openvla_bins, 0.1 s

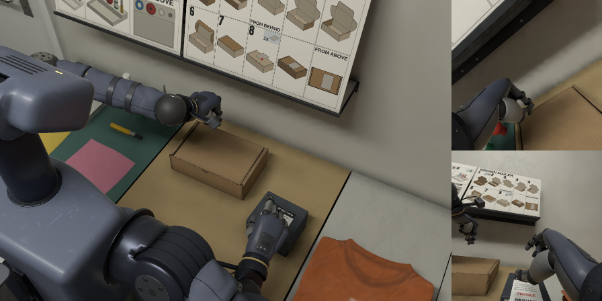R 83 135 1156, 3 -36 93, 52 -79 -32, 31, tips 15 14 125, 15 76 126, 6 44 74, -10 40 66, -22 39 60. L -28 -76 1356, 19 50 85, -48 80 -36, 0, tips 14 -42 123, 23 -48 125, 6 -45 63, -10 -41 57, -22 -41 51. Base. Camera 1135, -2 -65 -76

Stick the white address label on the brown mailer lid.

127 134 127 131 140 126 68 128 129 128 128 127 128 128 128 128 128 128 128 128 128 128 128 128 128 128 128 128 0 128 128 128 128 128 128 128 128 128 128 128 128 128 128 128 128 128 128
